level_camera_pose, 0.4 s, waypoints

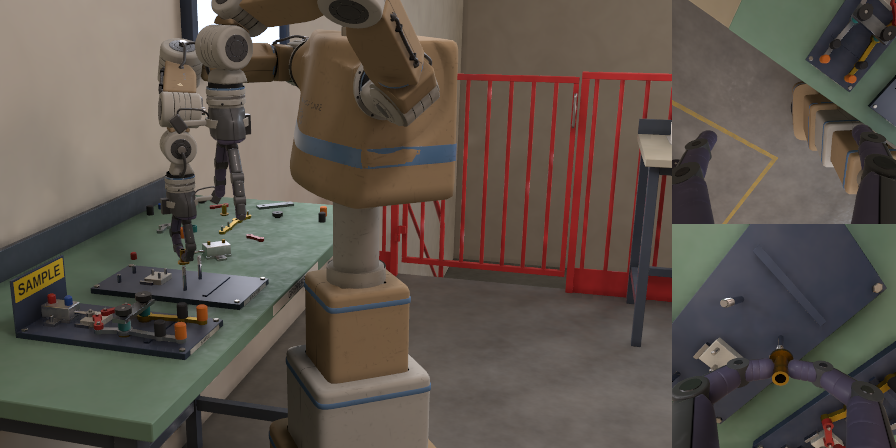R -310 533 1616, 0 100 0, 46 0 -89, 9, tips 0 -16 130, 0 10 131. L -168 321 1275, 0 100 0, -34 0 94, 126, tips 0 75 146, 0 -74 147. Base. Camera 1472, 0 27 96, 100 0 0
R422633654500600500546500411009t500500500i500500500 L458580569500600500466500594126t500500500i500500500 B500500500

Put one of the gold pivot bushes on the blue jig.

R422636655500600500546500411000t500502499i500497498
